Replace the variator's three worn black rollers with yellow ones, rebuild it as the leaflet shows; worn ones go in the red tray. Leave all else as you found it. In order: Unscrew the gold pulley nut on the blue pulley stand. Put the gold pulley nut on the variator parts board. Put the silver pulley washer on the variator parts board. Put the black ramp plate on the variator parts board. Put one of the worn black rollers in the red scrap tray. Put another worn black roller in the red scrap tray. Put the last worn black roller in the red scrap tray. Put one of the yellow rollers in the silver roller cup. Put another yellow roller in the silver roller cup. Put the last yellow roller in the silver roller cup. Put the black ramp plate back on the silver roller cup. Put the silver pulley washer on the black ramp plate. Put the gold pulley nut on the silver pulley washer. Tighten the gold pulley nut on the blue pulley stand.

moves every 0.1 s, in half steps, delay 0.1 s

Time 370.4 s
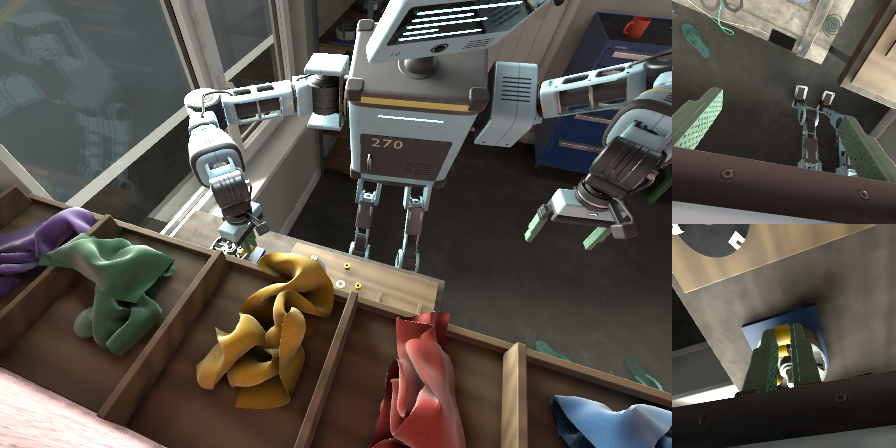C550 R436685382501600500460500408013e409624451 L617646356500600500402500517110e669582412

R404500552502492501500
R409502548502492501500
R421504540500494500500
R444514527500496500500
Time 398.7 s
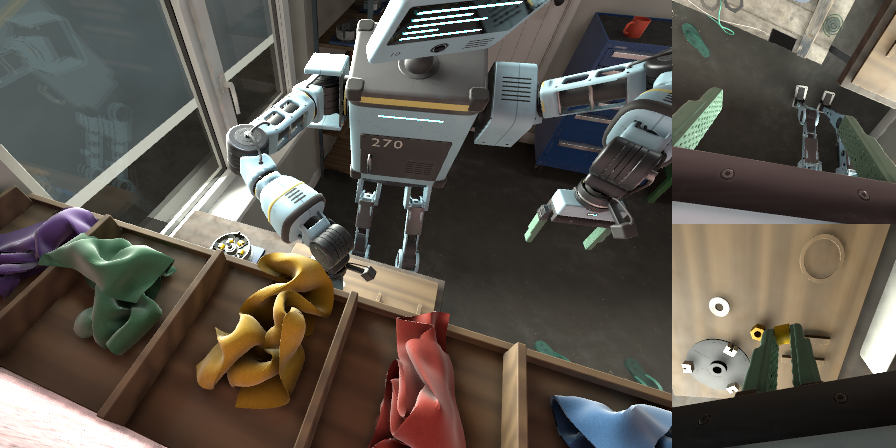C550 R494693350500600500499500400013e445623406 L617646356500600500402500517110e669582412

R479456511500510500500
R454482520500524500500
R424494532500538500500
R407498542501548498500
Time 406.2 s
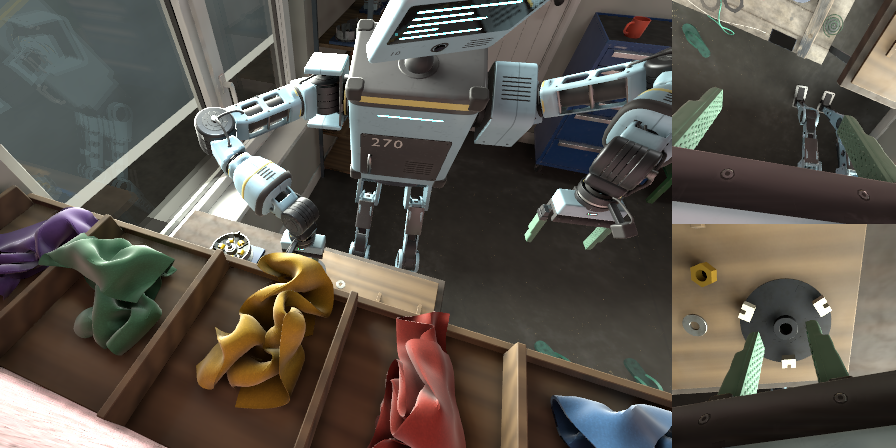C550 R474707380500600500402500520041e421625428 L617646356500600500402500517110e669582412

R501534516
R499528507500502500500
R500524503
R502524501
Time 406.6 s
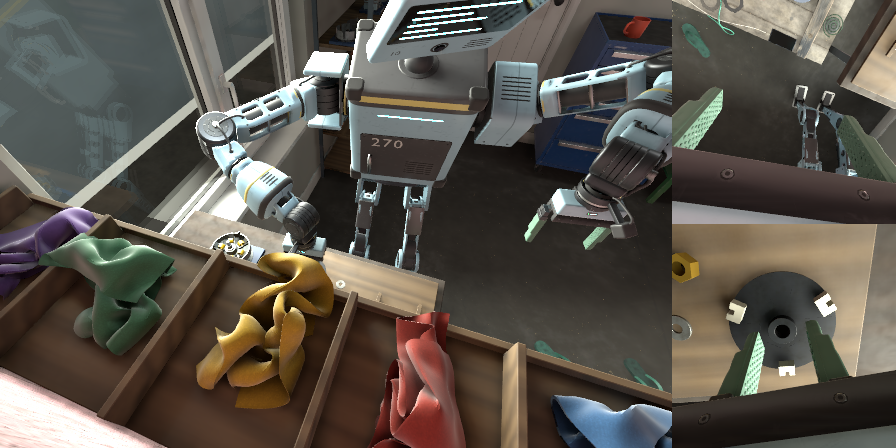C550 R475714383500600500402500521041e420628428 L617646356500600500402500517110e669582412

R500516500
hold
hold
hold
R500500500500500500480
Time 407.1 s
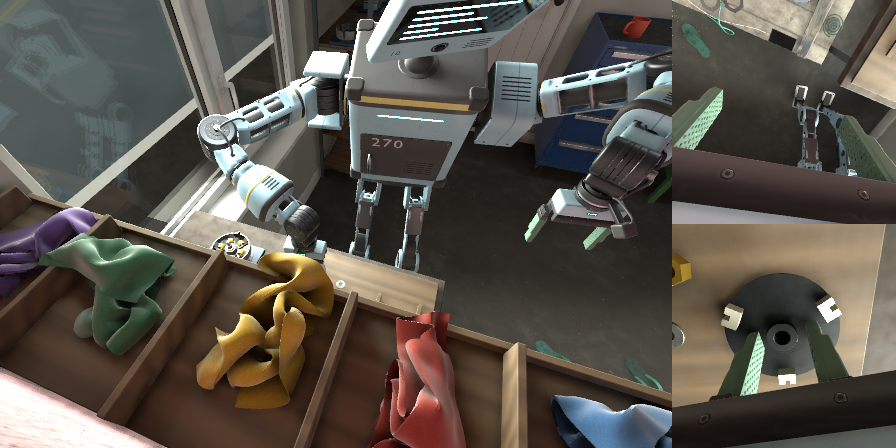C550 R475717383500600500402500521041e421630428 L617646356500600500402500517110e669582412

hold
hold
hold
R500484500
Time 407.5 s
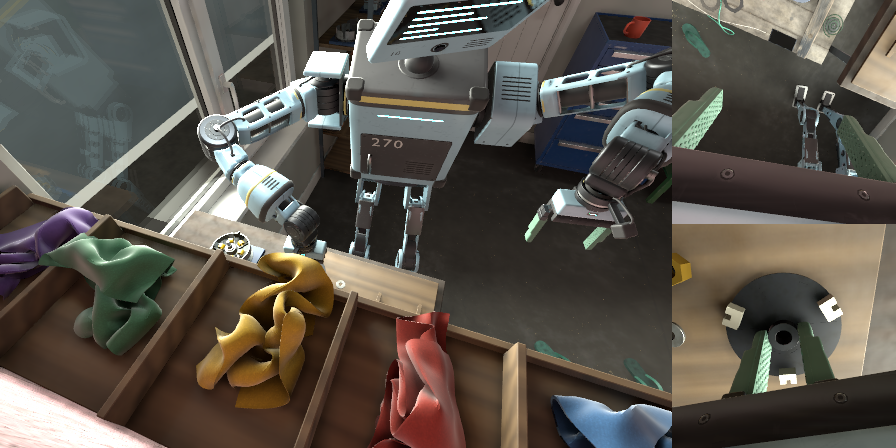C550 R475717383500600500402500521027e421630428 L617646356500600500402500517110e669582412

R500458500e494472505
R500426500
R499404502
R482398504
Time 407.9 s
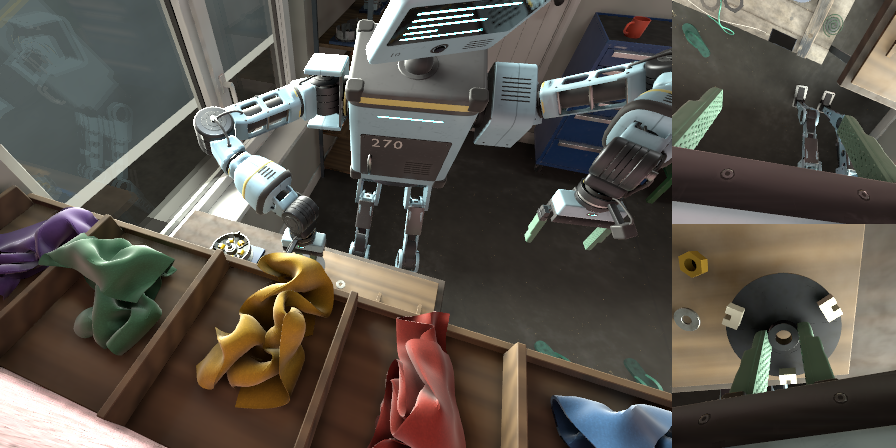C550 R475705383500600500402500521027e420625429 L617646356500600500402500517110e669583412

R454410507
R425436512
R404468516502498501500e464490573
R392490518e467500575
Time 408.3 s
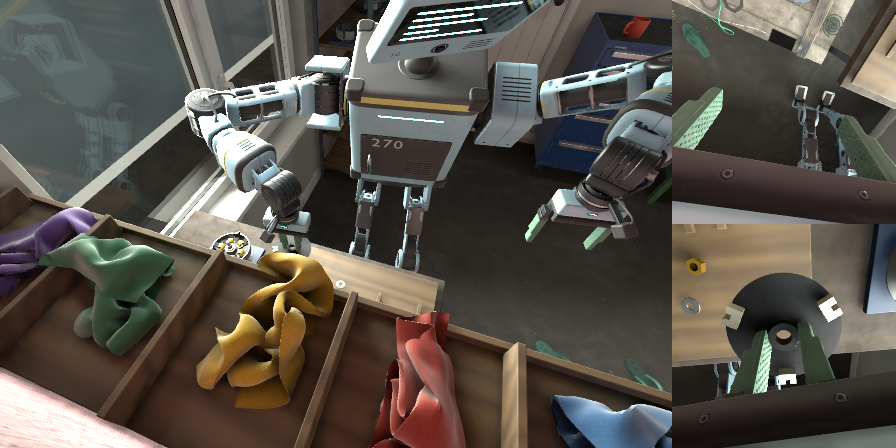C550 R463689385500600500402500521027e414619439 L617646356500600500402500517110e669582412

R390496518e470506578
R390498518
R390500518
R392500518500498500500
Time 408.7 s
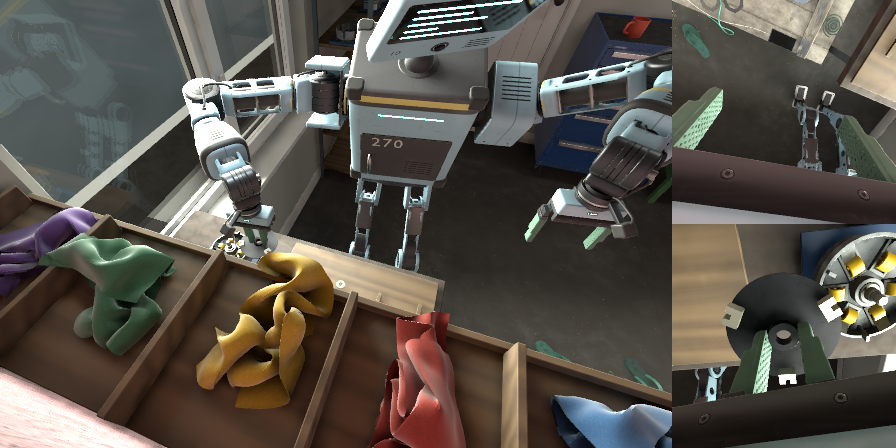C550 R439688390500600501402500520027e408620456 L617646356500600500402500517110e669582412

R397498519
R418506515
R450516509
R478518503
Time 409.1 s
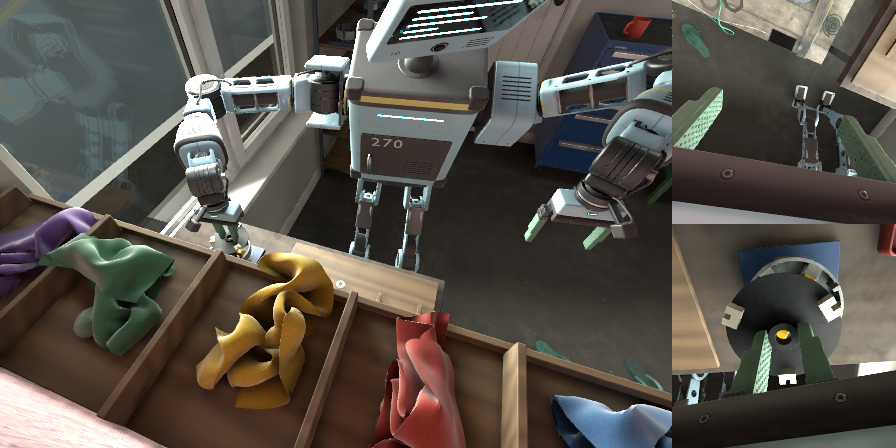C550 R419689393501600500402501520027e405623467 L616646356500600500402500517110e669582412

R493510499
hold
hold
R502504501
R500508500
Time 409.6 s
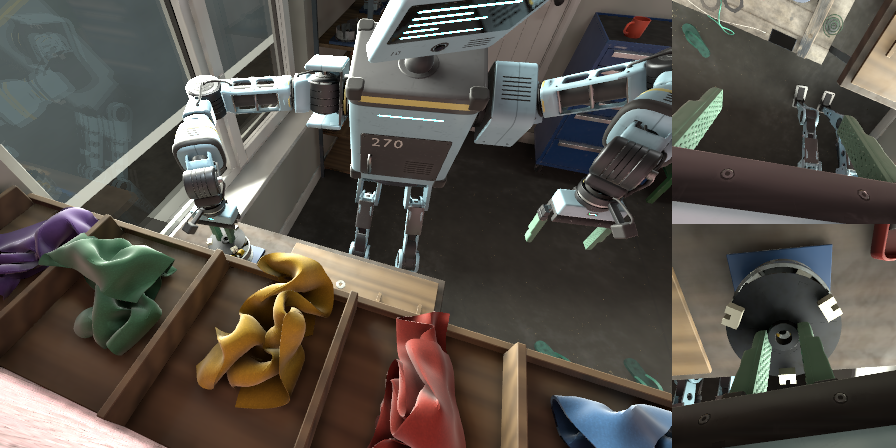C550 R418691393500600500402500519027e405623468 L617646356500600500402500517110e669582412

R500514500
R500518500
R500516500
R500510500
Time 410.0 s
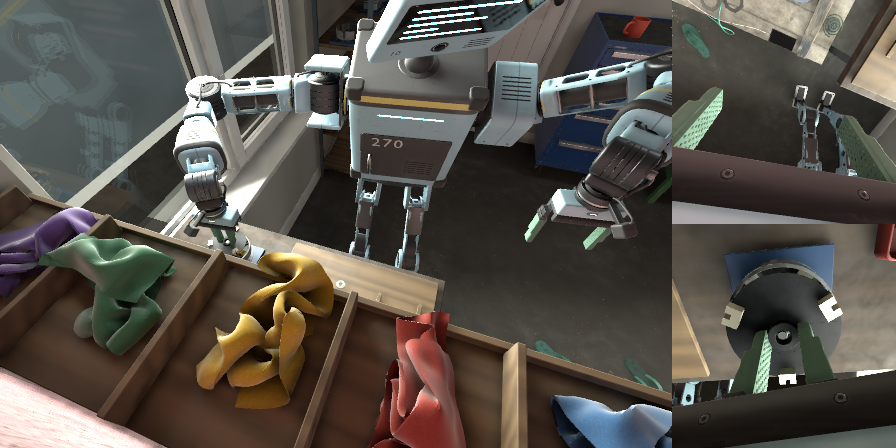C550 R418694393500600501402500519027e405624467 L617646356500600500402500517110e669582412

hold
hold
R501500498
hold
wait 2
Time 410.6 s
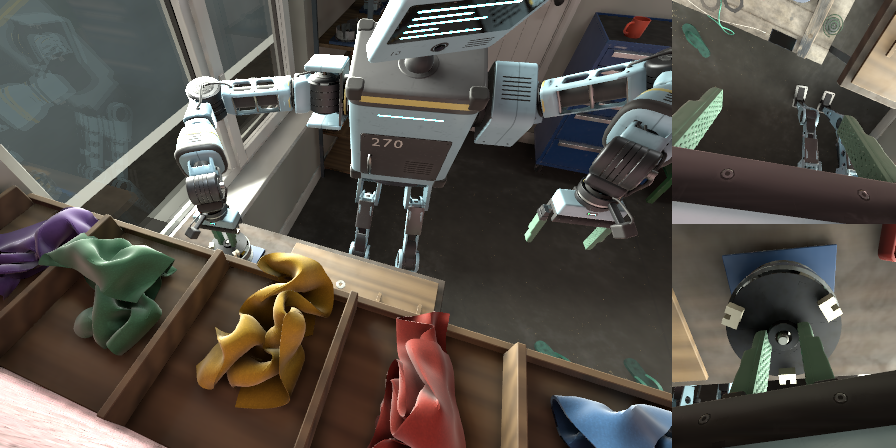C550 R418696393500600500402500519027e405624467 L617646356500600500402500517110e669582412

R500500503502500501500
hold
R502502501
R500502500
R500502500
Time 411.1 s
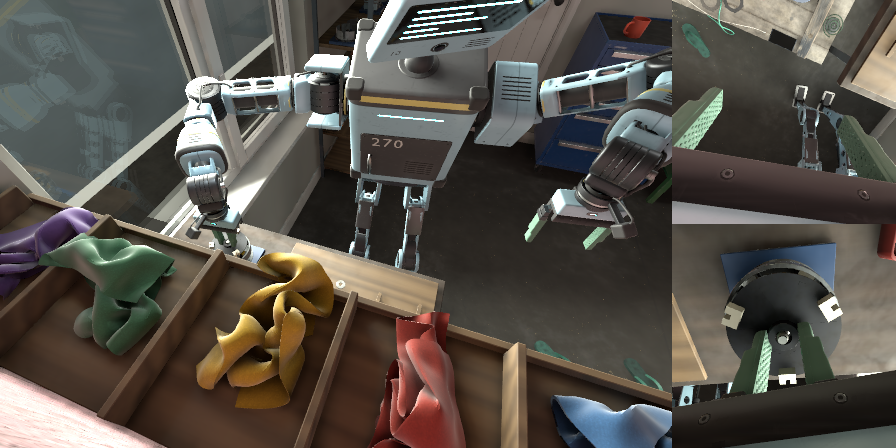C550 R418696394500600501402500519027e405624467 L617646356500600500402500517110e669582412

R500502500
R500502500500498500500
R500500500503494500500
R500500500503498500500
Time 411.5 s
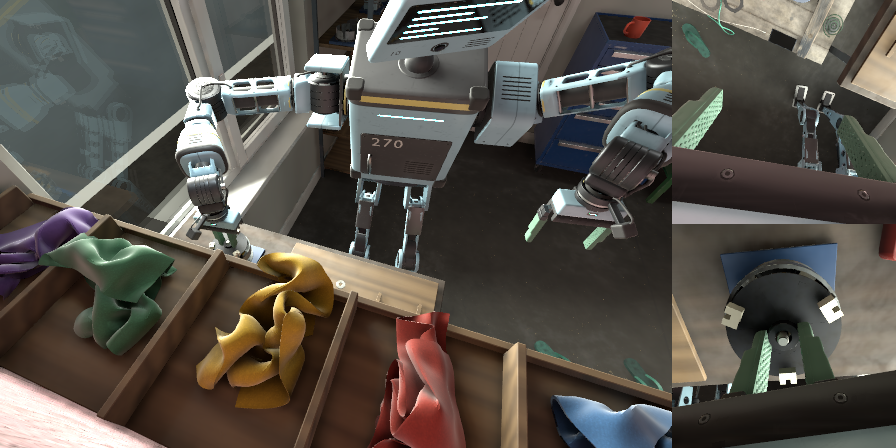C550 R418697394500600501402500519027e405624467 L617646356500600500402500517110e669582412

R500500500500502500500
R500498500497506500500
R500498500500508500500
hold
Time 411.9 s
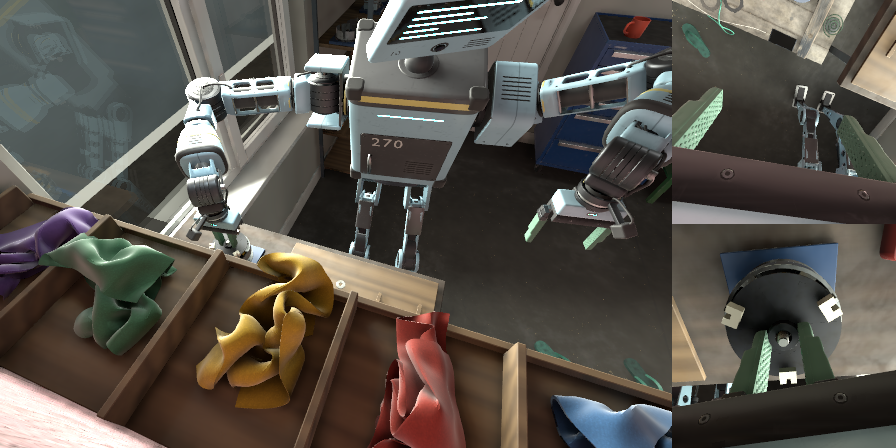C550 R418697394500600501402500520027e405624466 L617646356500600500402500517110e669582412

hold
R500500500500498500500
R500500500500496500500
hold
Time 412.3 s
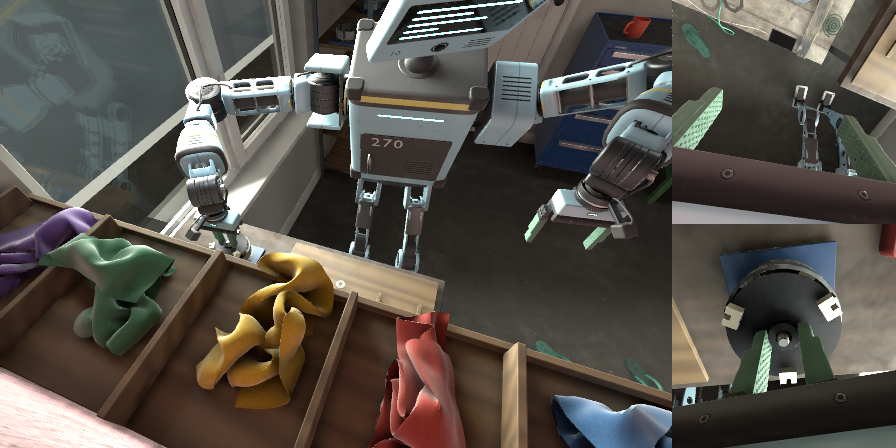C550 R418697394500600502402500521027e405624466 L617646356500600500402500517110e669582412

R500498500
hold
hold
R500504500
R500508500
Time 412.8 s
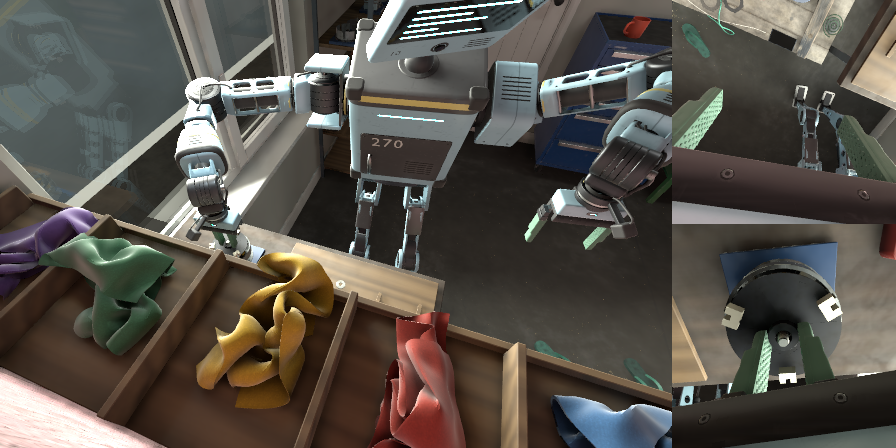C550 R418697394500600502402500520027e405624466 L617646356500600500402500517110e669582412

R500510500
R500510500
hold
R500502500
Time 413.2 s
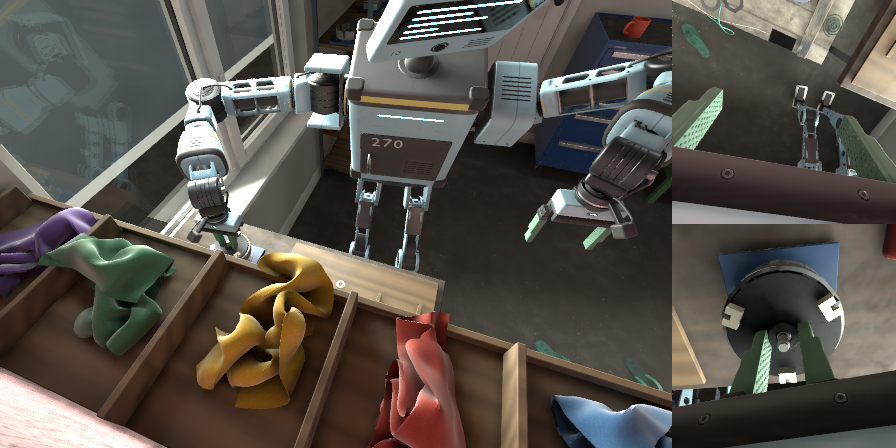C550 R418699393500600502402500520027e405625465 L617646356500600500402500517110e669582412

hold
hold
R500500500
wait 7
R500500500500500500515
R500500500500500500514
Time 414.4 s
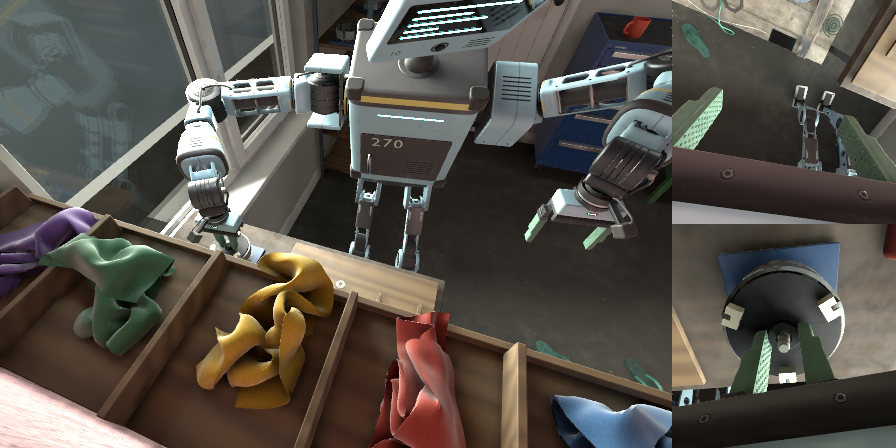C550 R418699393500600502402500520027e405625465 L617646356500600500402500517110e669582412

hold
hold
R500492500
R500460500
R506434499
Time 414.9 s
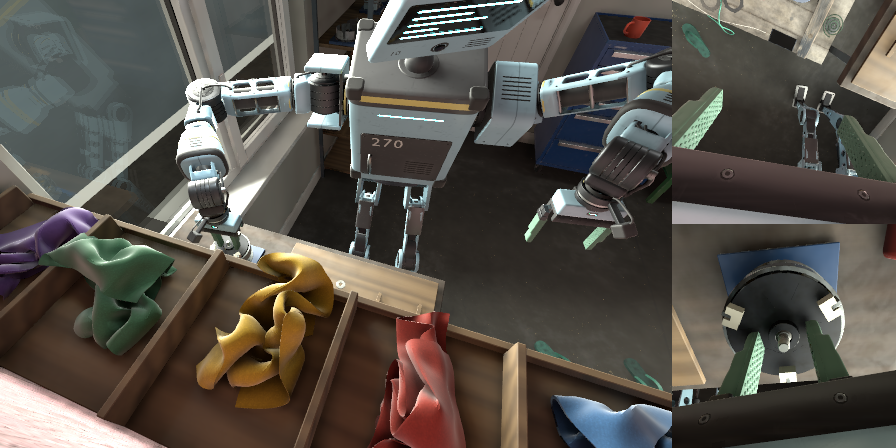C550 R418698393500600502402500520041e405625466 L617646356500600500402500517110e669582412

R524440496
R546464490
R572484480
R591496474
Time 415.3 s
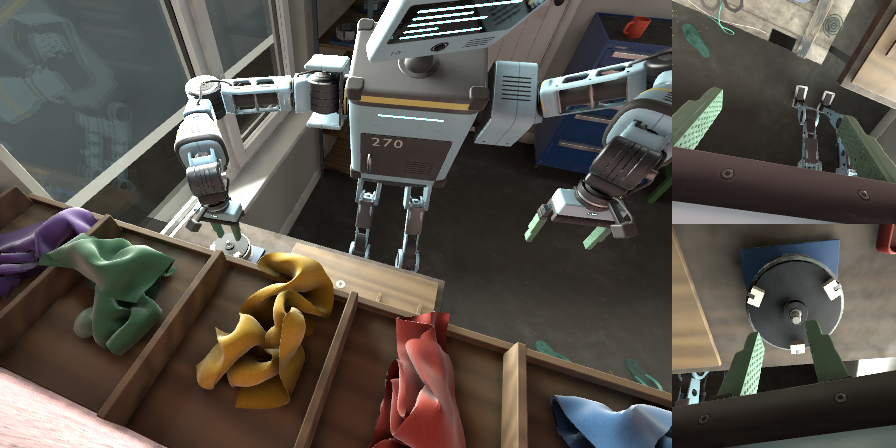C550 R423687392500600502402500520041e405623465 L617646356500600500402500517110e669582412

R602500473e515486438
R604500474498500499500e518484438
R604500474
R604502474
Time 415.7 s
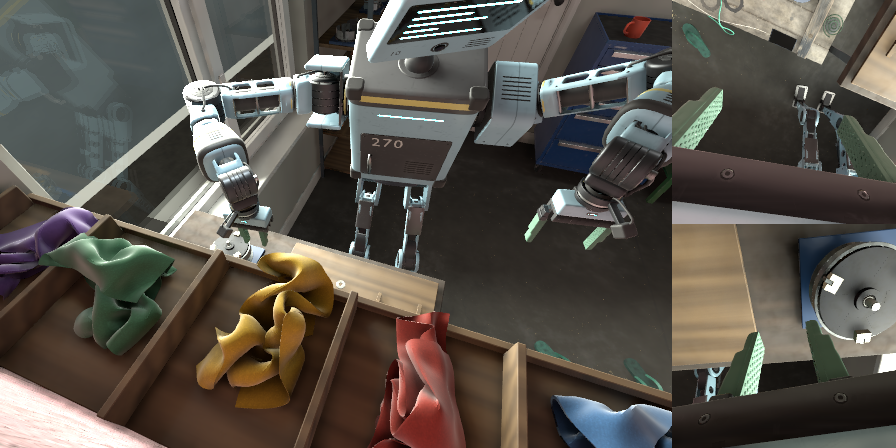C550 R444686386500600502402499520041e408620453 L617646356500600500402500517110e669582412

R604500474
R604500474498498499500
R604500474e546488424
R604502474
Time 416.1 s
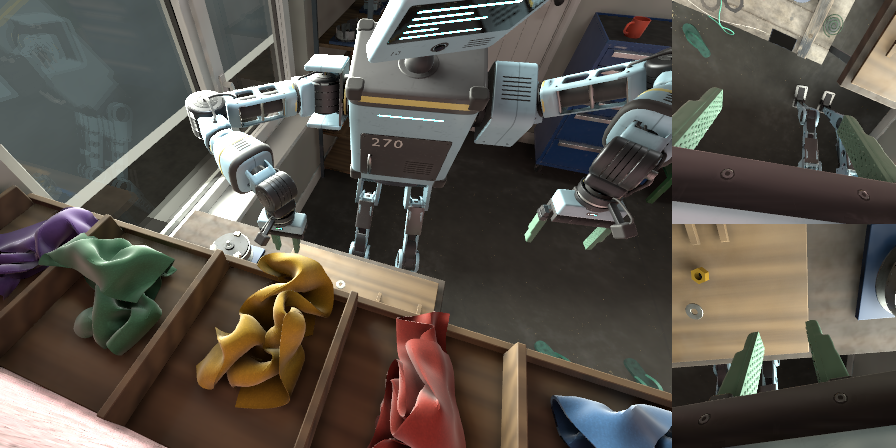C550 R466686381500600501402500520041e416619436 L617646356500600500402500517110e669582412

R602502473
R601510475
R590530476498500499500
R573556481
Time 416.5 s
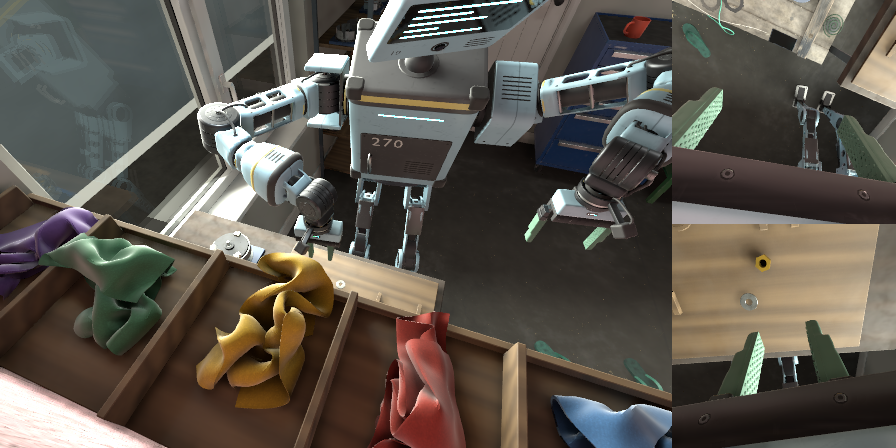C550 R488687375500600501402500519041e428618419 L617646356500600500402500517110e669582412

R541578489e537534465
R516586495
R503576500
R500554500497500500500
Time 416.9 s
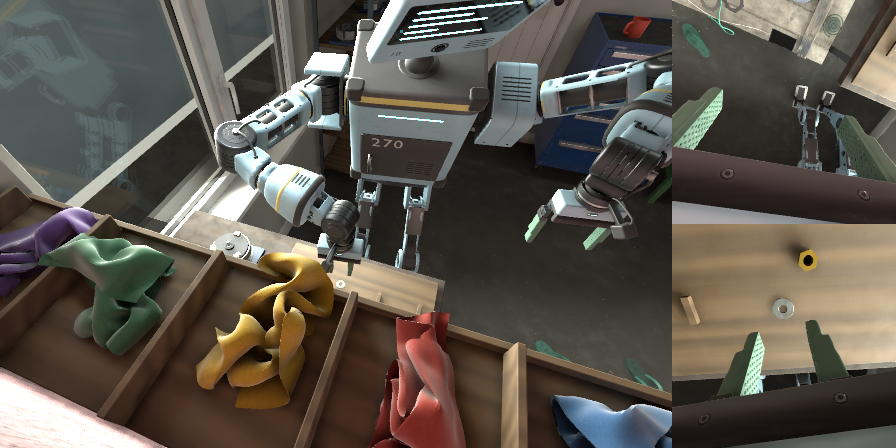C550 R499703372500600501402500519041e437626411 L617646356500600500402500517110e669582412

R500528500
R500510500
hold
hold
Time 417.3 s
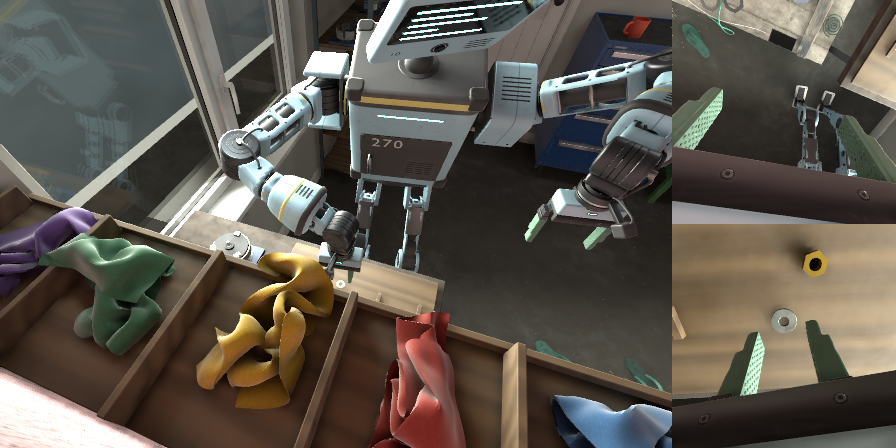C550 R499710372500600500402500519041e438630411 L617646356500600500402500517110e669582412

R497510500
R499522502501500498500
R500528500
R500524500
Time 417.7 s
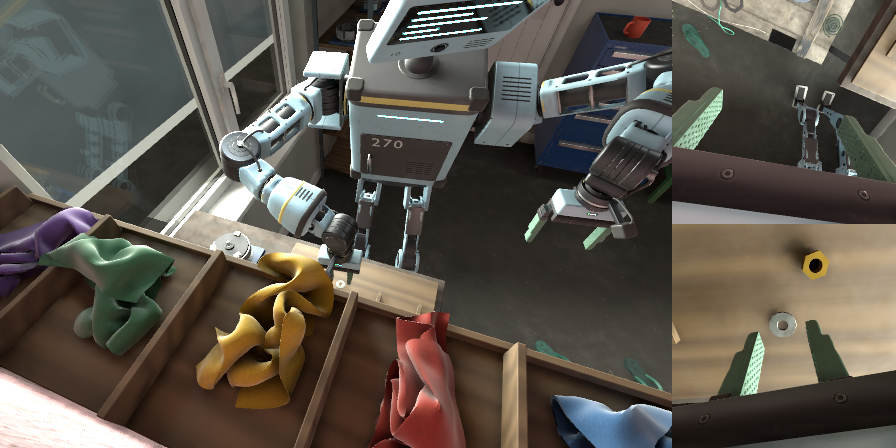C550 R499713372500600500402500519041e438631411 L617646356500600500402500517110e669582412

R500524500
R500524500
R500516500
hold
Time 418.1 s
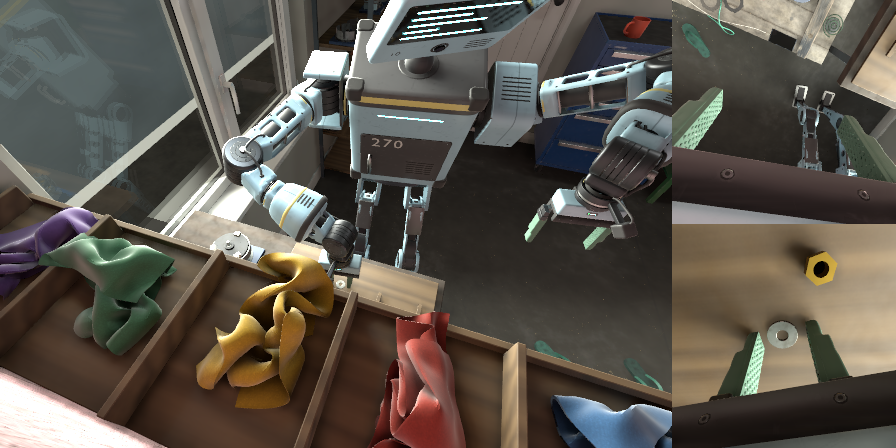C550 R499718372500600501402500519041e439634410 L617646356500600500402500517110e669582412

R500504500500500500500
hold
R500504500500500500481
hold
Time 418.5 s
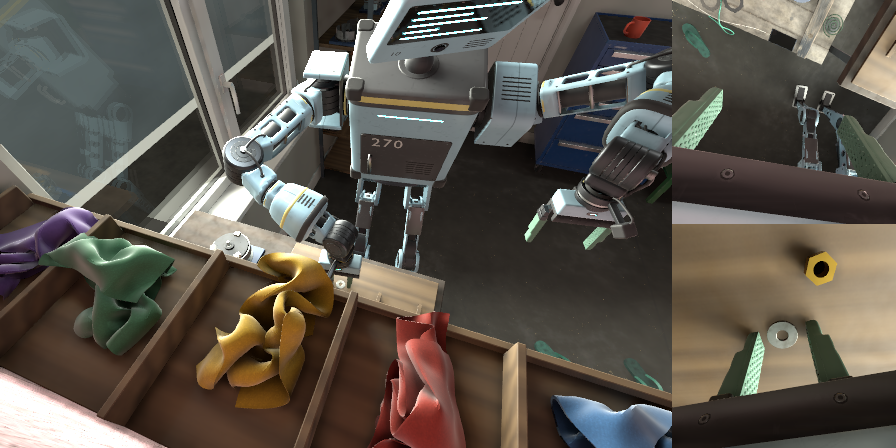C550 R499718372500600501402500519041e439634410 L617646356500600500402500517110e669582412

hold
hold
R500500500
R497482500
R492460501
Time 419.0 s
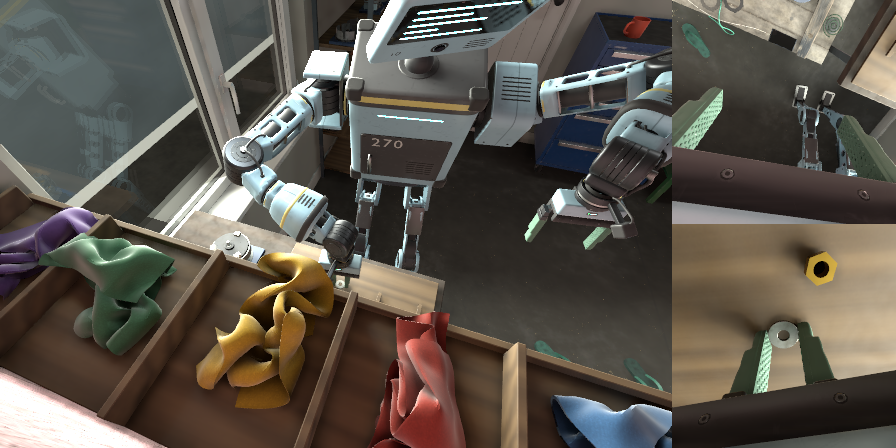C550 R499718372500600501402500519027e439634410 L617646356500600500402500517110e669582412

R469458507e472468519
R445472515
R424476520
R409474523
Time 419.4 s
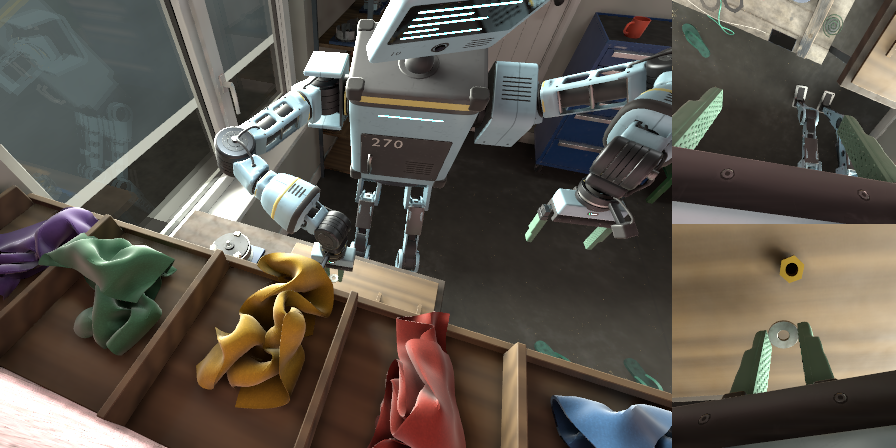C550 R492711374500600500402500519027e433629415 L617646356500600500402500517110e669582412

R403472524
R403472524
R405472525e449480572
R405472525e456480572
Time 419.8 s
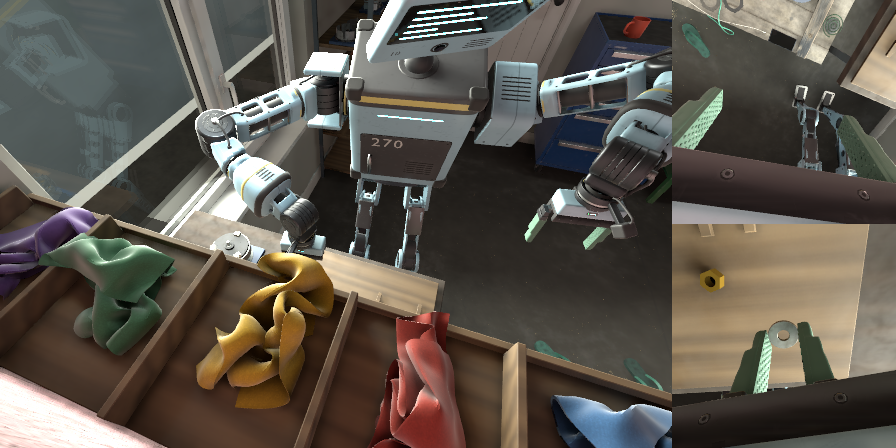C550 R472705379500600500402500519027e419626430 L617646356500600500402500517110e669582412

R403472524
R403472524
R405476525
R405472525
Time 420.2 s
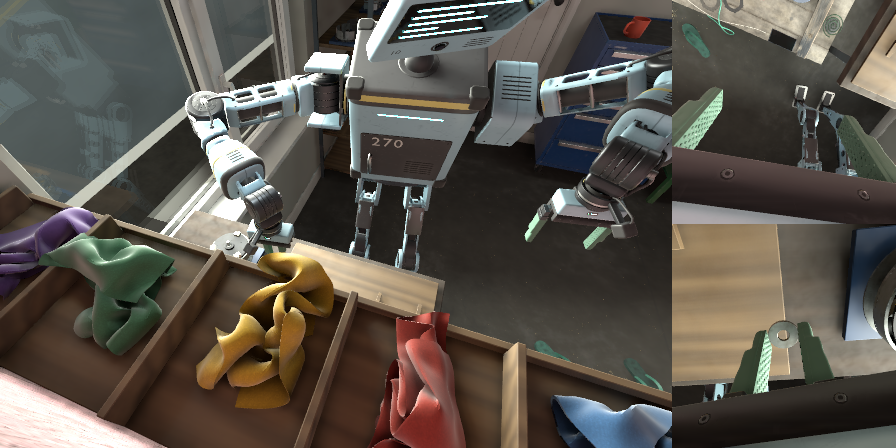C550 R451699385501600500402501519027e411623446 L617646356500600500402500517110e669582412

R405472525
R405472525
R409474523
R418478520
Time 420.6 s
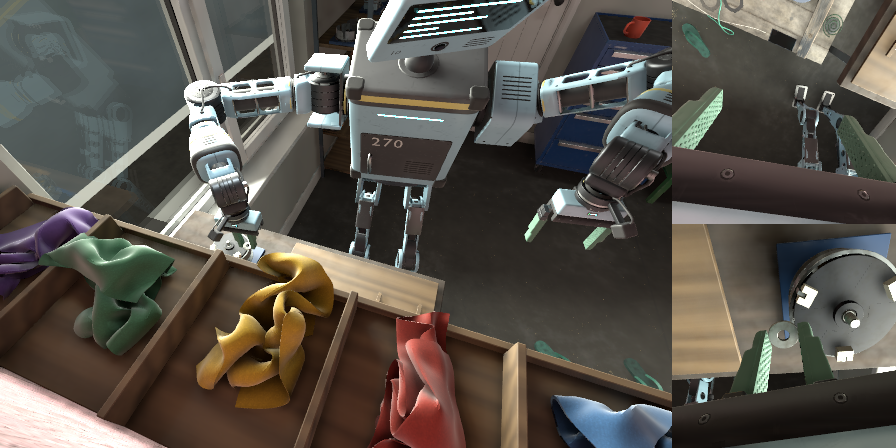C550 R431693390501600500402501519027e406623461 L617646356500600500402500517110e669582412

R446498514
R471516508
R488514503
hold
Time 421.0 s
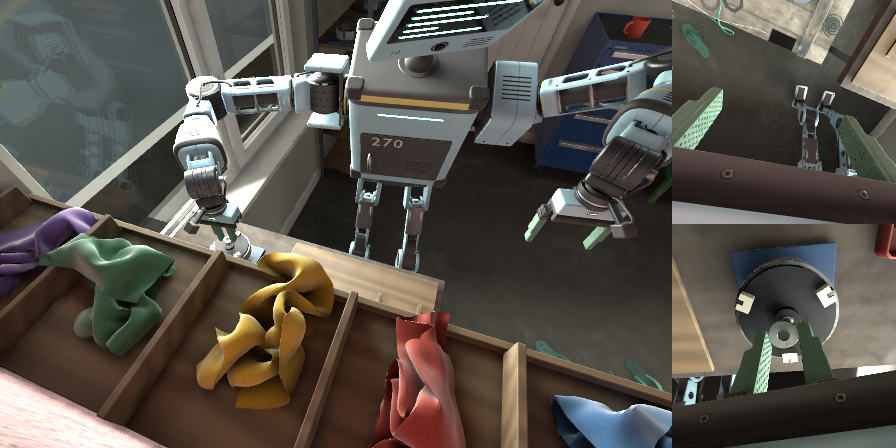C550 R418692393501600501402500519027e405624468 L617646356500600500402500517110e669582412

hold
hold
R500506500
R500508500
R502508501
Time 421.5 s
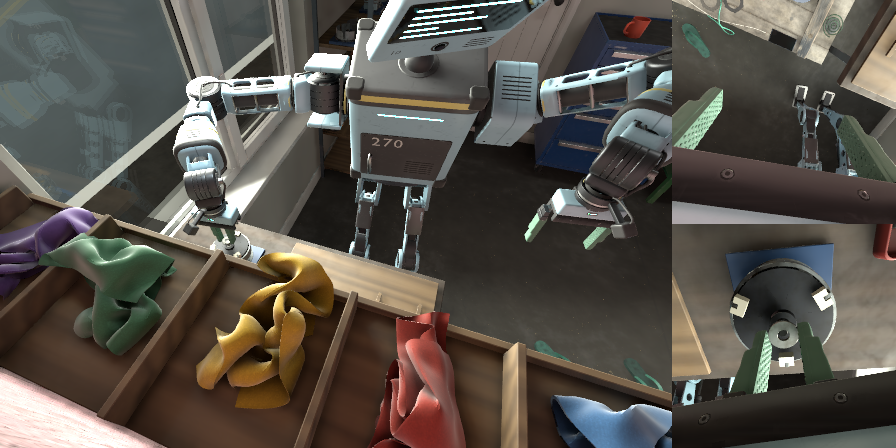C550 R418693394500600501402500519027e405624468 L617646356500600500402500517110e669582412

R503508500
R500512500
R498516499
R500516500
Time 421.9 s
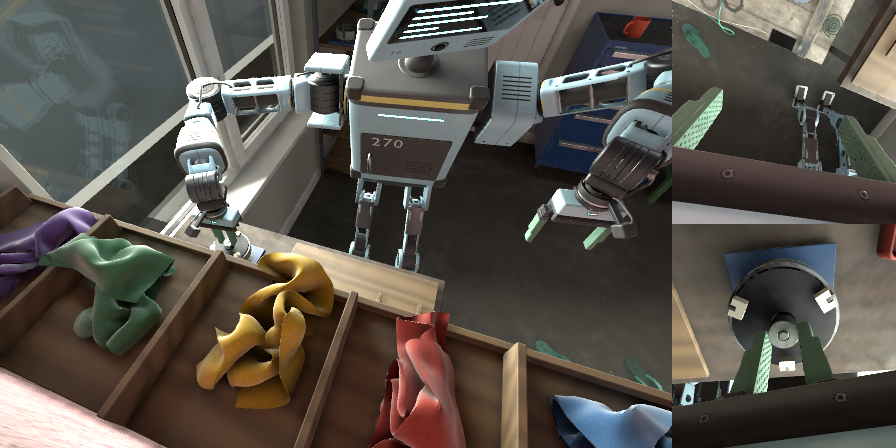C550 R418695394500600501402500519027e405625467 L617646356500600500402500517110e669582412

R500514500
R500510500e501494493
hold
hold
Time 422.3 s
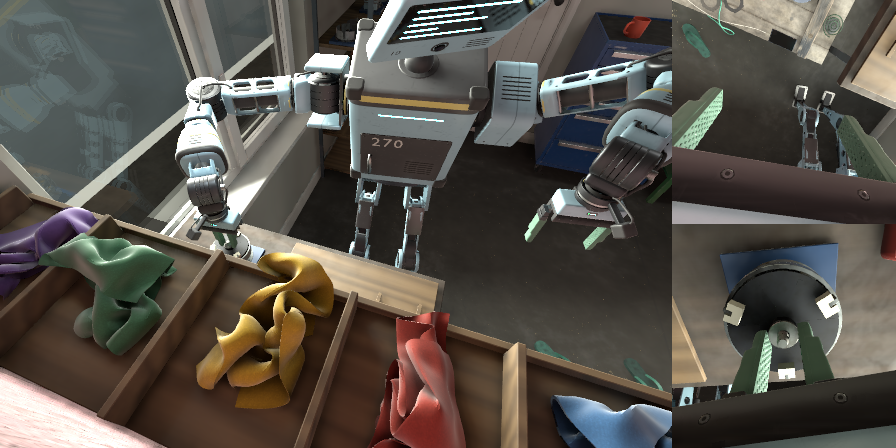C550 R418697394500600501402500519027e405625467 L617646356500600500402500517110e669582412

hold
R500502500500500500514
R500502500500500500505
hold
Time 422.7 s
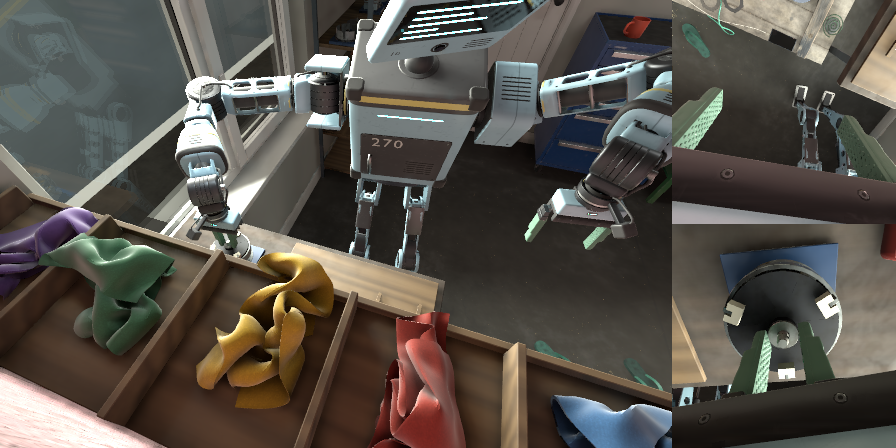C550 R418698394500600501402500519035e405624467 L617646356500600500402500517110e669582412

hold
R501494498
R503466500
R507442498500494500500
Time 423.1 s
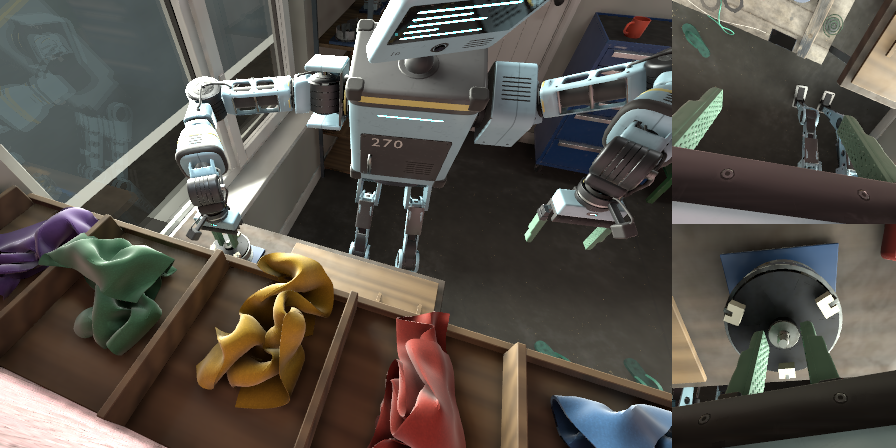C550 R418697394500600501402500519032e405624467 L617646356500600500402500517110e669582412

R524454488500478500500
R547478478500458500500
R571494467500434500500
R589500460500418500500
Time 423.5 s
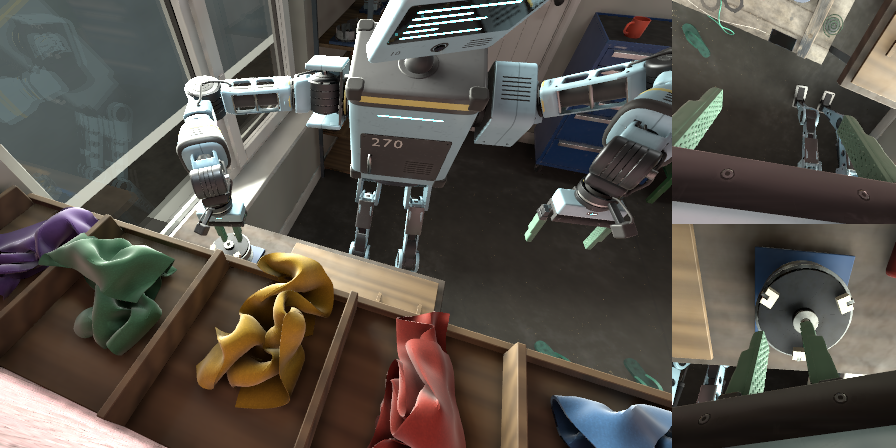C550 R425688390500600500400500496032e406622464 L617646356500600500402500517110e669582412

R597500456500412500500e520488425
R597500456500412500500e527484420
R597500456500412500500
R597502456500412500500
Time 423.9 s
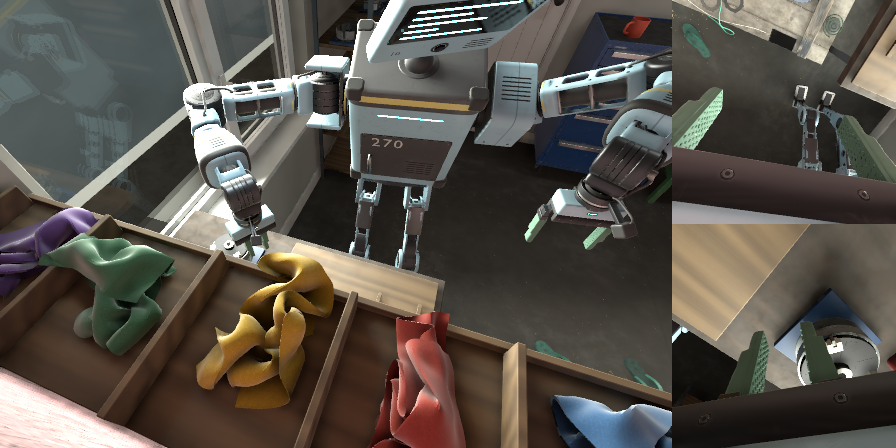C550 R446688381500600501424500435032e410620449 L617646356500600500402500517110e669582412

R597502456500412500500
R597498456498410499500
R599500458498410499500e553492425
R597504456500412500500
